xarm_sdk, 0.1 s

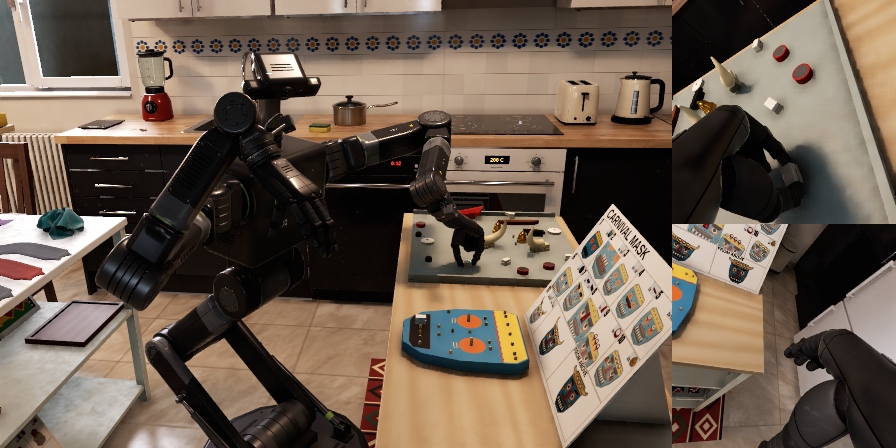R 380 -351 290, 0 0 -100, 100 0 0, 96, tips 15 -12 123, 21 106 124, 4 106 125, -13 107 122, -28 104 102. L 422 274 27, 0 0 -100, -71 -71 0, 9, tips 15 -30 125, 15 -64 126, 7 -43 74, -10 -40 66, -21 -39 60. Base. Camera 953 -1075 651, -54 77 -34, 83 56 -3
right.set_servo_cartesian([380.1, -350.6, 290.4, 179.8, -0.1, 89.9])
right.set_gripper_position(850)
right.move_thumb(14.9, -12.0, 123.1)
right.move_index(21.1, 105.6, 124.2)
right.move_middle(3.9, 106.2, 125.3)
right.move_ring(-12.5, 106.7, 121.6)
right.move_little(-28.2, 104.4, 102.2)
left.set_servo_cartesian([422.4, 274.4, 26.6, -179.9, 0.1, -45.2])
left.set_gripper_position(81)
left.move_thumb(15.4, -29.7, 124.6)
left.move_index(15.3, -64.3, 126.0)
left.move_middle(6.5, -43.5, 74.5)
left.move_ring(-9.7, -39.8, 66.2)
left.move_little(-21.1, -38.6, 59.8)
base.move(0.0, 0.0, 0.0)

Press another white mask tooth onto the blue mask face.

right.set_servo_cartesian([380.2, -350.7, 290.3, 179.8, 0.0, 89.9])
left.set_servo_cartesian([422.4, 274.2, 26.3, -179.9, 0.2, -45.0])
left.set_gripper_position(0)
left.move_thumb(15.4, -33.7, 123.1)
left.move_index(15.8, -58.8, 124.0)
left.move_middle(6.4, -43.3, 73.8)
left.move_ring(-9.7, -40.3, 65.1)
left.move_little(-21.0, -39.1, 58.8)
